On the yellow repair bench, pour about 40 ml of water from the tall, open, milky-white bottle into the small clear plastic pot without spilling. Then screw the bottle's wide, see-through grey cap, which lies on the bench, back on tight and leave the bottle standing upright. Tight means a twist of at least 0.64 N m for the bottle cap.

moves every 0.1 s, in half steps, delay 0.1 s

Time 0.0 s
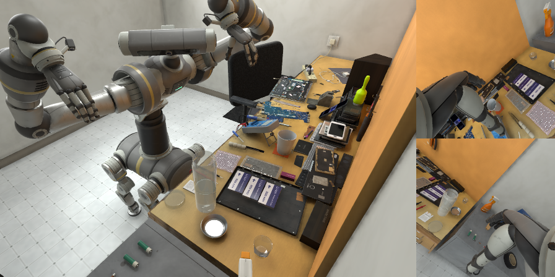C537 R416573384500600500581500441081t513490603i518589604m503589605r489590602l476588586e361597405 L522571462500600500419500559081t513510603i518411604m503411605r489410602l476412586e552561528

hold
R498494502 L498492502
R494478505498500498500e494484502 L494476505498500498500e487480507
R491460507e488466505 L489456507e477466514
R487448509498500498500e488452503 L487442509498500498500e471458516
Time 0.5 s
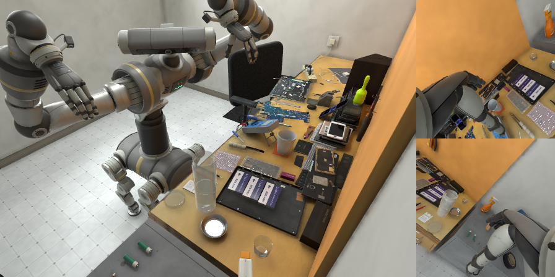C537 R415568384501600499581498441081t513490603i518589604m503589605r489590602l476588586e360594405 L521565463501600499419502559081t513510603i518411604m503411605r489410602l476412586e549556530

R494444503498500498500e496448496 L494442503498500498500e473464510
R504448496e498448496 L504450496e476472504
R506456496e498452498 L504458496e478476504
R500460500e498458500 L500460500e477476506
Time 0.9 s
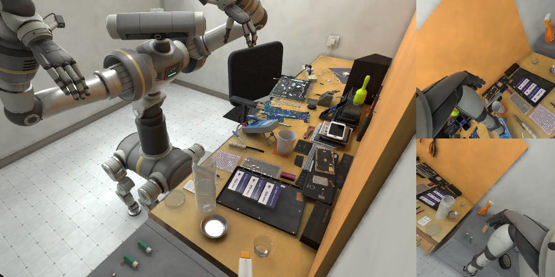C537 R415556385502600498581498441081t513490603i518589604m503589605r489590602l476588586e359583404 L520553463502600498419502559081t513510603i518411604m503411605r489410602l476412586e543549532

R500464500500500500500e496460500 L502466500500500500500e479480506
R506468495502500502500e496458504 L508474495502500502500e480484502
R511476493502500504500e491460507 L511482493e482488505
R511490493502500502500e489472507 L509494493502500502500e488494505
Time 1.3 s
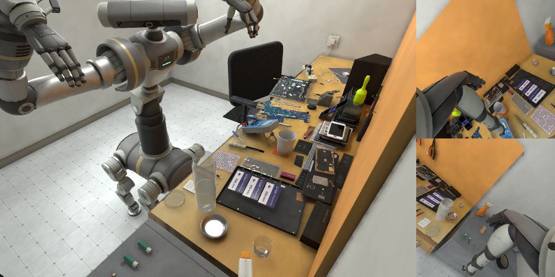C537 R415549384501600499581499441081t513490603i518589604m503589605r489590602l476588586e358573405 L521547462501600499419501559081t513510603i518411604m503411605r489410602l476412586e539546533

R506500496 L504504496
L504506496
R502502498500500502500
L500494502500500500500
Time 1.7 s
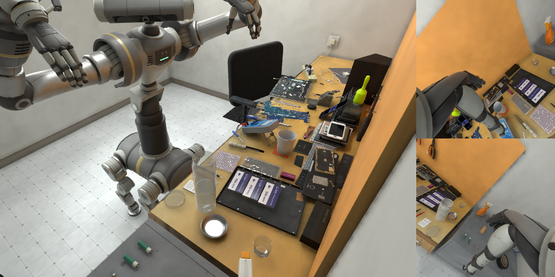C537 R417550383500600500581500441081t513490603i518589604m503589605r489590602l476588586e357572405 L522548461500600500419500559081t513510603i518411604m503411605r489410602l476412586e539546533

R496496504
Rt500498500i500502499m500501500
Rt500493497i500509496m500505498r500503499l500501499
Rt500486492i500517490m500513493r500509495l499505497
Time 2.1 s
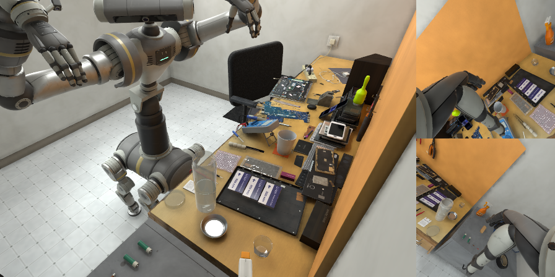C537 R416550383500600500581500441081t512487602i518590604m503591605r489591602l476588586e357572405 L522548462500600500419500559081t513510603i518411604m503411605r489410602l476412586e539546533

Rt499483488i500517488m500514490r500513492l499511491
Rt500486489i500513489m500514489r500517488l499514488
Rm500510492l498513487
Ri500504496r500508493
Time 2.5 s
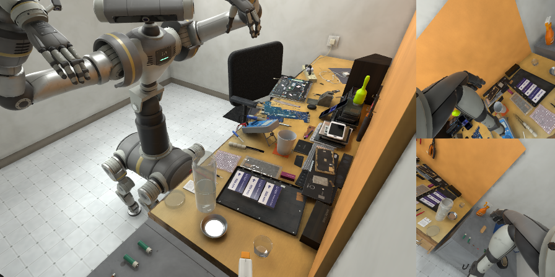C537 R416549384500600500581500441081t512470590i518608591m503608593r489608591l475600576e357572405 L522547462500600500419500559081t513510603i518411604m503411605r489410602l476412586e539546533

Rm500503498r500503497
Ri500500501m501500500r500500499
R504508500502502496500i500499500m500499500
R510520501505504490500i500498501m500499501l500501499
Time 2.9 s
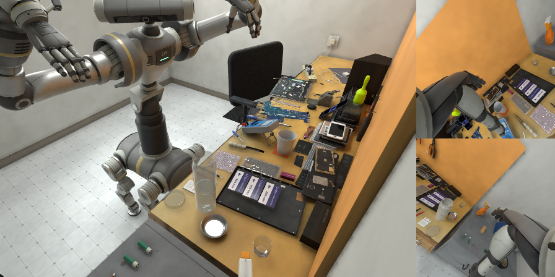C537 R417550384501600500581500441081t513469589i518609591m504610591r489610588l474604572e357573406 L522547462500600500419500559081t513510603i518411604m503411605r489410602l476412586e539546533

R518542501509508483500t500501500i500498501r500499501
R528564502514514475500t500505504i500496503m500498501r500498502l501500500
R538584501519518467500t500501502i500499501m500498502r500499501
R546598502521520460500t500503503i500499501m500498501r500498502l501498502
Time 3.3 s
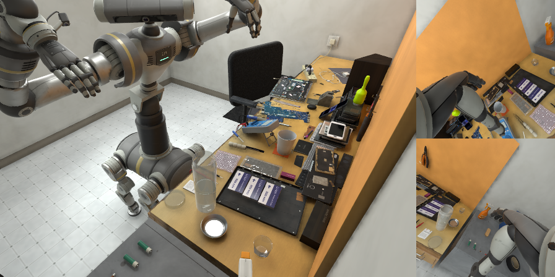C537 R423563384519598509574492433081t513472592i518606593m503608593r489609589l475604572e351584411 L522547462500600500419500559081t513510603i518411604m503411605r489410602l476412586e539546533

R550604504523520458500t500498498i500501499m500500501r500501500l500499501
R550606506524522456500t500502501i500499501m500498501r500498502l500499501e462582567
R550608506524522456500t500504503i500498502r500498502l500499501
R548608506523522458500t500499500i500501500m500499501r500498501l500501500
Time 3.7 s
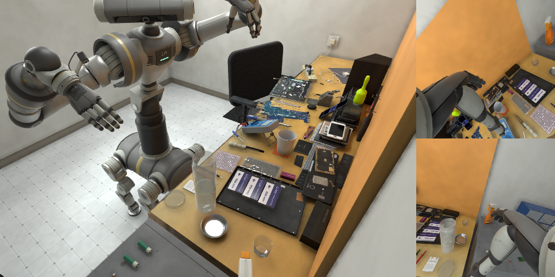C537 R435586385551584520558484420081t513473593i518606593m503606594r489607591l475602573e344602424 L522547462500600500419500559081t513510603i518411604m503411605r489410602l476412586e539546533

R550608506523522458500t500501501i500498502m500498502r500498502l501499502
R552610506524522456500t500504502i500497502m500499501r500497502l501498503
R552610506524522456500t500499499i500498501r500499500l500499501
R550610506523522458500t500501501i500498502m500497502r500498502l501498502
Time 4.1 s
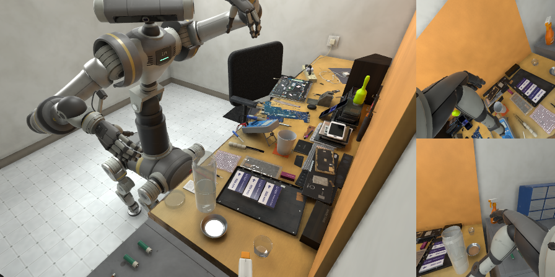C537 R447608387578559522539483409081t513475594i518603595m503605595r490604593l476600576e344619439 L522547462500600500419500559081t513510603i518411604m503411605r489410602l476412586e539546533

R550610506523522458500t500503502i500498501m500499500r500498502
R552610506523522458500t500510506i500493504m500496502l500499501
R554610508523522458500t500499500i500498501m500498501 L500500500
R555608511521520460500t500500501m500501500
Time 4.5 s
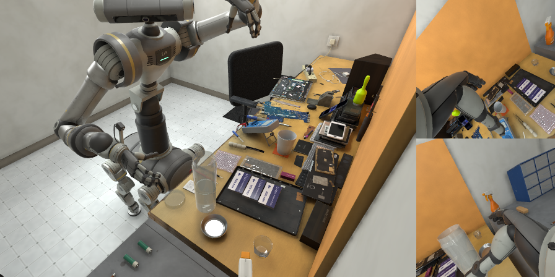C537 R459631388595528516519491402081t513480598i518599598m503602597r490603595l476598578e355639455 L522547462500600500419500559081t513510603i518411604m503411605r489410602l476412586e539546533

R554600508519518467500t500508504i500495502m500498501
R548590506516514475500t500500499i500501500m500500501
R540572505509508483500t500497498i500503499l500501499
R532554503505504492500t500495497i500504498
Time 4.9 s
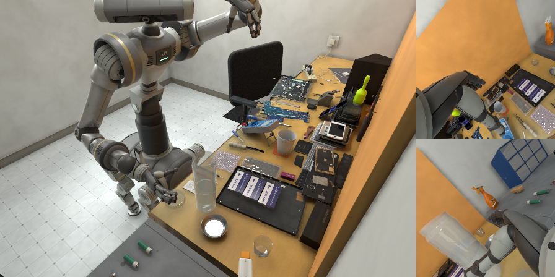C537 R470650389599506508508499400081t513480597i518600598m503602598r490602595l476598578e363645458 L522547462500600500419500559081t513510603i518411604m503411605r489410602l476412586e539546533

R522538502502502498500
R514522501
R506512498
hold
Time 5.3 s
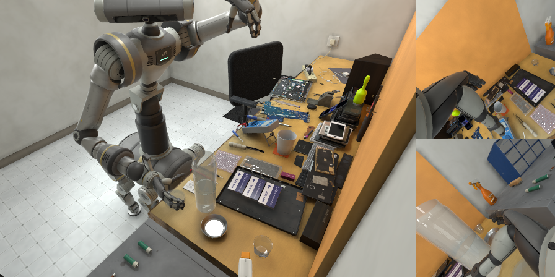C537 R473656390600505507507500400081t513478596i518601597m503602598r490602595l476598578e365645454 L522547462500600500419500559081t513510603i518411604m503411605r489410602l476412586e539546533

R500500500
hold
hold
R506500500
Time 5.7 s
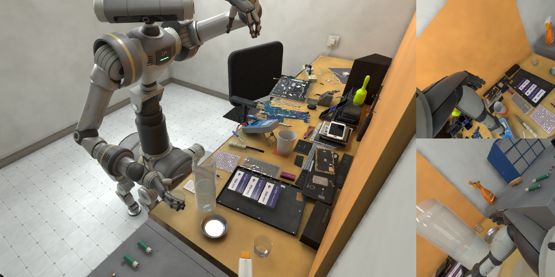C537 R473656390600505507507500400081t513478596i518601597m503602598r490602595l476598578e365645454 L522547462500600500419500559081t513510603i518411604m503411605r489410602l476412586e539546533

R514502501
R526504502
R538504503
R548506504
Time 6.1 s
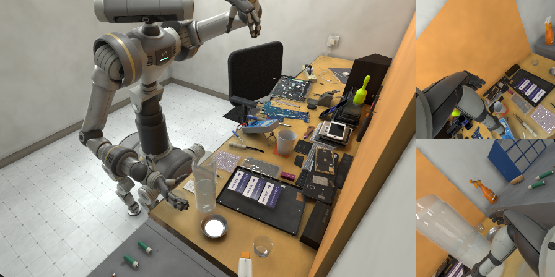C537 R479656390600505507507500400081t513478596i518601597m503602598r490602595l476598578e372650457 L522547462500600500419500559081t513510603i518411604m503411605r489410602l476412586e539546533

R552508506
R552508506
R548506506
R538504505
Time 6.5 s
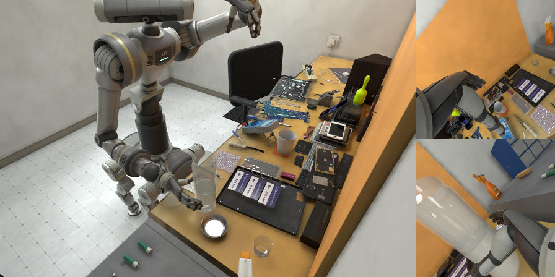C537 R490658391600505507507500400081t513478596i518601597m503602598r490602595l476598578e385655462 L522547462500600500419500559081t513510603i518411604m503411605r489410602l476412586e539546533

R526504502
R514502501
hold
hold
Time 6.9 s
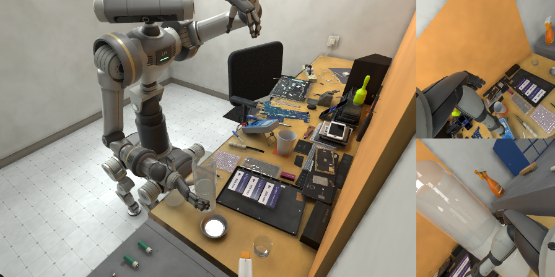C537 R493658392600505507507500400081t513478596i518601597m503602598r490602595l476598578e389656463 L522547462500600500419500559081t513510603i518411604m503411605r489410602l476412586e539546533

Rt500500501m500499501r500498501l500499501
Rt500504503i500496503m500495503r500495503l500496503
Rt500505503i500495503m500494503r500494504l500495504
Rt500505502i500495503m500494503r500495503l500495504
Rt500503501i500494503m500495503r500495503l500495504
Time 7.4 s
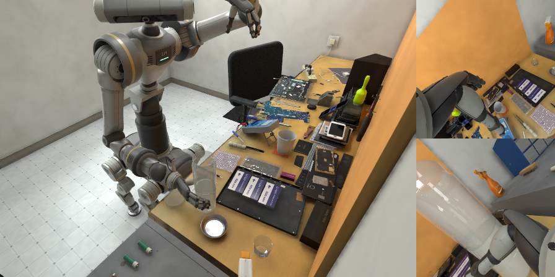C537 R493658392600505507507500400081t513481599i517597599m503597601r490597598l476594581e389656463 L522547462500600500419500559081t513510603i518411604m503411605r489410602l476412586e539546533

Rm500496503r500495503l500495503
Rt500501501i500496503m500496503r500495503l500495503
Rt500502501i500497502m500495502r500495502l500496502
Rt500503502i500495502m500494501r500494501l500499501
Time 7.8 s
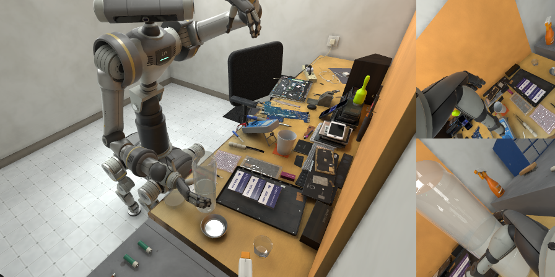C537 R493658392600505507507500400081t513484600i517593603m504592605r490591602l476588585e389656463 L522547462500600500419500559081t513510603i518411604m503411605r489410602l476412586e539546533

Rt500505502i500494502m500494500r500495500
Rt500504502m500495500r500495500
Rt500504502i500503499m500495500r500495500l500498501
Rt500503502m500494500r500495500
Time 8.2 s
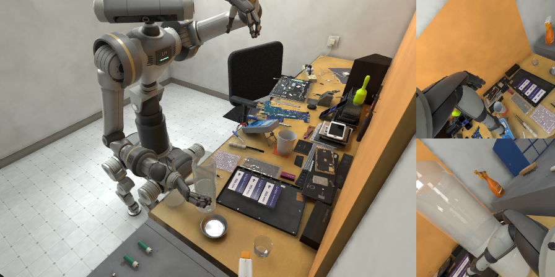C537 R493658391600505507507500400081t512489603i517588604m504585605r490585602l476587586e389656463 L522547462500600500419500559081t513510603i518411604m503411605r489410602l476412586e539546533

Rt500504501m500495500r500495500
Rm500495500r500495500
Rt500504501m500499500r499500500l500501500
Rt500507501r500501500
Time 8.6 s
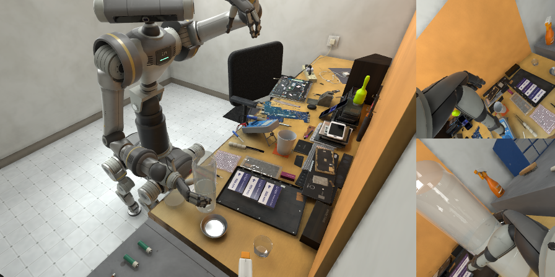C537 R493658391600505507507500400080t513493604i517592603m504579605r490580602l476585587e389656463 L522547462500600500419500559081t513510603i518411604m503411605r489410602l476412586e539546533

Rt500506501i500498501m500499500r500499500l500499501
Rt501523502i500489503m500492500r500497500l501496502
Rt502539498i500479504m500486499r500494501l501495503
Rt502548493i500476503m500483498r500491501
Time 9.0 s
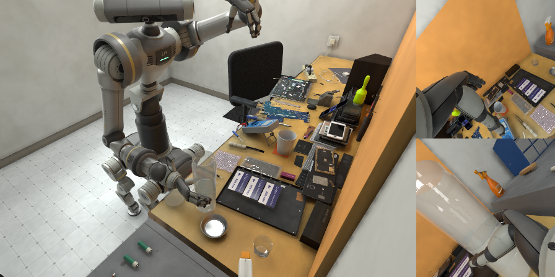C537 R493658392600505507507500400071t513499605i517587604m504579605r489581602l477584588e389656463 L522547462500600500419500559081t513510603i518411604m503411605r489410602l476412586e539546533

Ri500480503m500483498r500490501
Ri500483503m500483498l500496502
Rt501544493
hold
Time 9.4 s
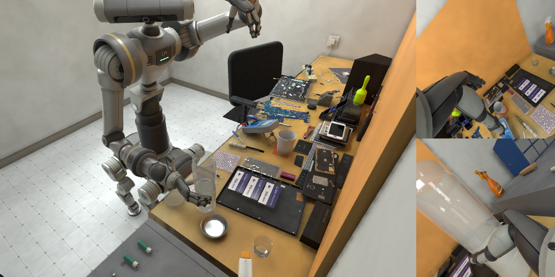C537 R493658392600505507507500400068t514502605i517585605m503579605r489580602l476583589e389656462 L522547462500600500419500559081t513510603i518411604m503411605r489410602l476412586e539546533

hold
hold
hold
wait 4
R500496500t500544493r501491500l500497501
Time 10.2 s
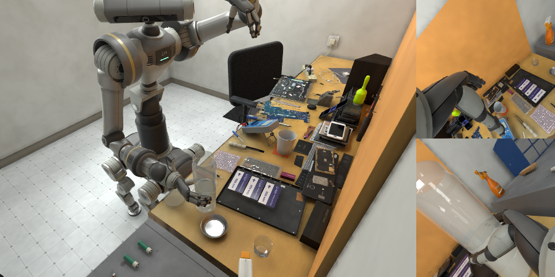C537 R493658392600505507507500400068t514502605i517585605m503579605r489580602l476583589e389656462 L522547462500600500419500559081t513510603i518411604m503411605r489410602l476412586e539546533

R500490500
R500480498502502500500
R502472498500504502500
R504470496502506504500t499544492l501496502
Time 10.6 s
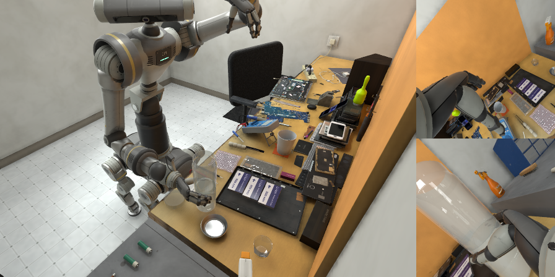C537 R493656391600506506506501400068t514501605i517585605m503578605r489579602l476582589e393657467 L522547462500600500419500559081t513510603i518411604m503411605r489410602l476412586e539546533

R504470494504508506500
R505472492505510510500
R505474492505514512500e569500540
R507476491507518515500e568496534
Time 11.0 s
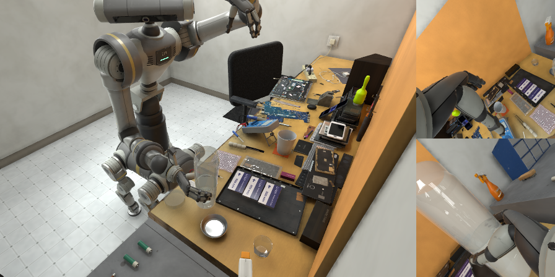C537 R494650390599512500500504400068t513501605i517585605m503578605r489579602l476582589e408658477 L522547462500600500419500559081t513510603i518411604m503411605r489410602l476412586e539546533

R509480487509520517500e574492530
R513484485509522519500t499544493m501484498r501492500l501498501e578488526
R511490485508524523500e574484522
R511494485508524525500e571482518
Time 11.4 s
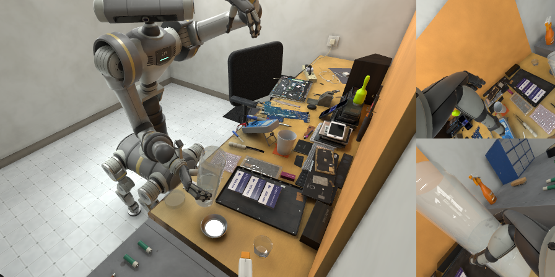C537 R496647386596525486483509402068t512501605i517585605m503578605r489579602l476583589e423656483 L522547462500600500419500559081t513510603i518411604m503411605r489410602l476412586e539546533

R511496485506524523500e565482511
R511498485506524525500e560482507
R513498485506524525500e554480500
R513496485504524526500e547480494
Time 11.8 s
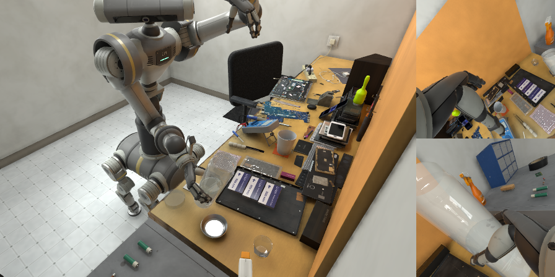C537 R498647382586542471464509407068t511501605i517585605m503578605r489580602l476583588e436652484 L522547462500600500419500559081t513510603i518411604m503411605r489410602l476412586e539546533

R511498487504522526500t501544493i501483502m501483498r501491500l500497501e541484487
R509500485504522526500e534488481
R511502485504522528500e528490474
R511500487502520528500e523490468
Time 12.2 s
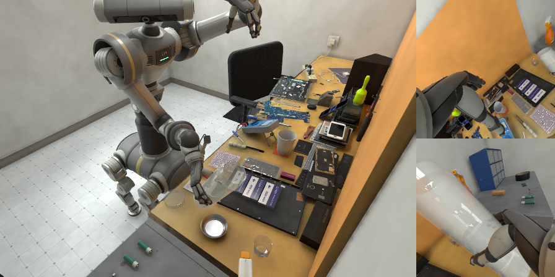C537 R500648379570558459448504415067t512501605i517583605m503578605r490580602l476583589e444649480 L522548462500600500419500559081t513510603i518411604m503411605r489410602l476412586e539546533

R509502487500520528500i500486502l501496502e517492463
R507504485500520530500e514494457
R509506487502518530500e514494453
R509508487502516530500e512492451
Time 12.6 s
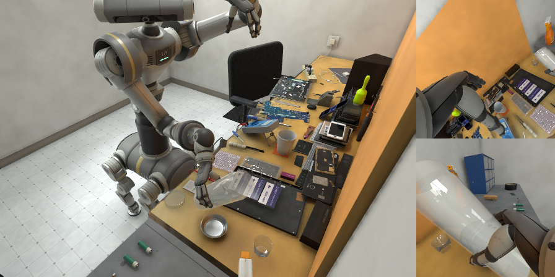C537 R502650375549571451436491424067t512501605i517583605m503578605r490580602l476582589e447648471 L522547462500600500419500559081t513510603i518411604m503411605r489410602l476412586e539546533

R509510487502516530500e510490447
R509512489502514530500e510486447
R509516489503512532500e510484447
R507516489504510530500e512482449
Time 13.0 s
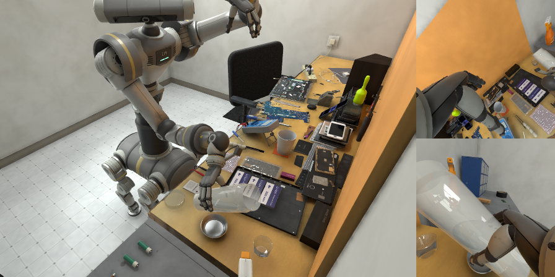C537 R503653372526581447431477431067t512501605i517583605m503578605r490580602l476582589e449645460 L522547462500600500419500559081t513510603i518411604m503411605r489410602l476412586e539546533

R507516489506508529500e512482451
R507514491506506525500i501487502r500491501l501498501e510482455
R505514492504506520500e507482460
R504512496503504516500e507484468
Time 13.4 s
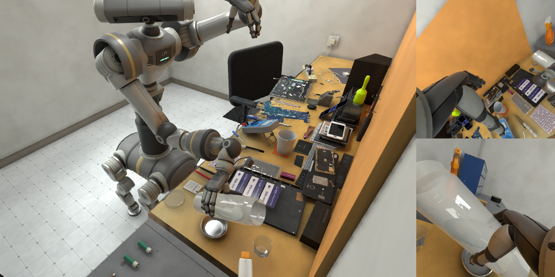C537 R504658370506586449433466434067t512501605i517583605m503578605r489580602l476582589e451641450 L522547462500600500419500559081t513510603i518411604m503411605r489410602l476412586e539546533

R502508496503502514500e508486477
R502506498503502510500e505488482
R502502498504502506500
R500500500
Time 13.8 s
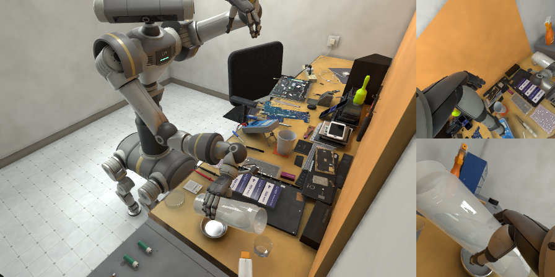C537 R504660369497587450435461435067t512501605i517583605m503578606r489579603l476582589e452639446 L522547462500600500419500559081t513510603i518411604m503411605r489410602l476412586e539546533

Rt504548488i500477503m500482497r501495500
hold
hold
hold
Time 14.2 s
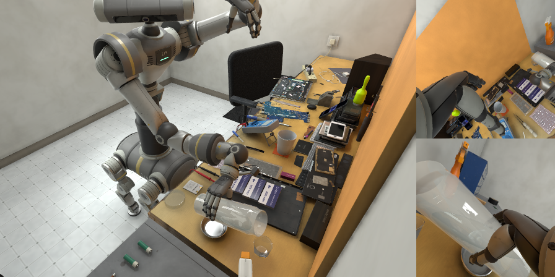C537 R504660369497587451435461435068t514501604i517584605m503577606r490579603l476582589e452638446 L522547462500600500419500559081t513510603i518411604m503411605r489410602l476412586e539546533

Rt503549488i500474502m501482497r500495500l500497501
hold
hold
Rt502550487i500474501m500481497r500494500l501493503
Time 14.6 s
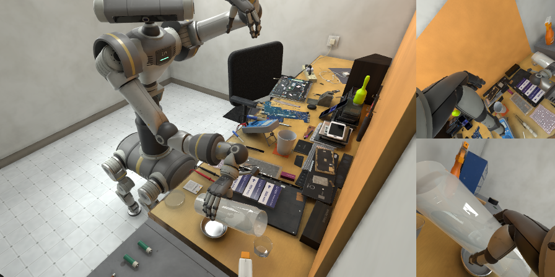C537 R504660369497587451435461435067t514501604i517583606m503577606r489579603l476580590e452638446 L522547462500600500419500559081t513510603i518411604m503411605r489410602l476412586e539546533

hold
hold
Rt502550487l501498501
hold
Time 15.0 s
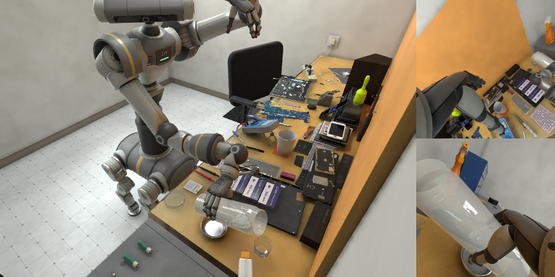C537 R504660369497587451435461435066t516501604i516581605m503577606r489578603l476579590e452638446 L522547462500600500419500559081t513510603i518411604m503411605r489410602l476412586e539546533

Re497500492
R500496500500500502500
R500498500502500502500e497496486
R502498502504500504500e497496486
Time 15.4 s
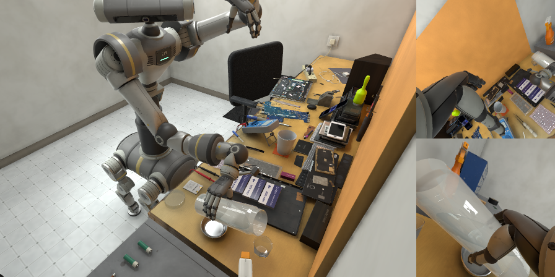C537 R504660369496587451435460435066t516501604i516581605m503577606r489578602l476579590e451638444 L522547462500600500419500559081t513510603i518411604m503411605r489410602l476412586e539546533

R502500500504500506500e501494490
R502500500504498506500
R502500500505498506500
R502500500505500506500
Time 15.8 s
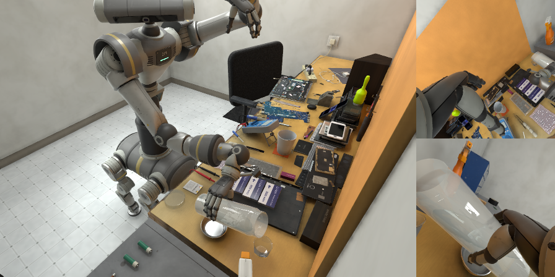C537 R505661369493588453437459434066t516501604i516581605m503577606r489578602l476579590e452637442 L522547462500600500419500559081t513510603i518411604m503411605r489410602l476412586e539546533

R502500500505500506500
R502500500505500506500
R502500500504500506500
R502498500502500504500
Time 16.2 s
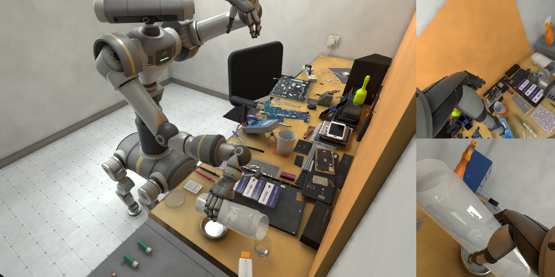C537 R505662369489589456439459432066t516501604i516581605m503577606r489578602l476579590e454635442 L522547462500600500419500559081t513510603i518411604m503411605r489410602l476412586e539546533

R502498500502500502500
hold
hold
hold
